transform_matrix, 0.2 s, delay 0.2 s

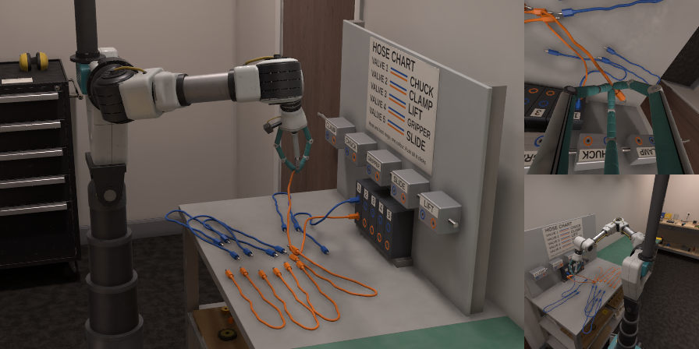R 541 -4 193, 18 21 -96, 19 95 24, 1, tips 0 -6 199, 9 4 197, -5 2 198. Base. Camera -233 -2191 1025, 28 90 -34, 96 -29 1
matrix: -0.965 0.193 0.177 0.541 0.228 0.952 0.205 -0.004 -0.129 0.239 -0.963 0.193; gripper: 0.001; thumb: 0.000 -0.006 0.199; index: 0.009 0.004 0.197; middle: -0.005 0.002 0.198
base: 0.000 0.000 0.000

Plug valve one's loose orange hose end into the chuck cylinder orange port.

matrix: -0.747 0.614 0.254 0.605 0.652 0.752 0.099 -0.019 -0.130 0.240 -0.962 0.226; gripper: 0.000; thumb: 0.000 -0.002 0.197; index: -0.006 -0.003 0.191; middle: 0.000 0.000 0.196
